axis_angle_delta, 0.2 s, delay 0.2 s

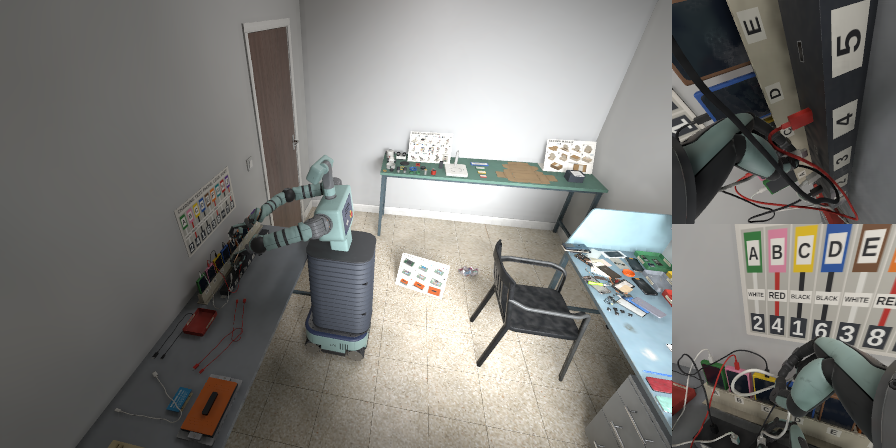R 559 262 1031, 13 71 -69, 99 -4 14, 0, tips 15 32 90, 17 44 92, 5 37 55. L 563 293 853, 2 87 -49, -100 2 -1, 2, tips 13 -32 104, 19 -46 105, 3 -47 105. Base. Camera -368 1616 2147, 19 -81 -55, -97 -22 -1

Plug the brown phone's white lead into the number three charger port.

right position: -0.1 0.1 -0.7; rotation: -0.10 -0.96 -0.28 0.1; gripper: 0.1; thumb: 0.1 0.4 -0.2; index: 0.0 -0.3 -0.2; middle: 0.0 0.0 0.0
left position: -0.1 0.1 -0.7; rotation: -0.74 -0.18 -0.65 0.2; gripper: 0.0; thumb: 0.3 -2.2 -1.0; index: -0.2 1.5 -0.7; middle: 0.0 0.8 -0.4
base: 0.0 0.0 0.0
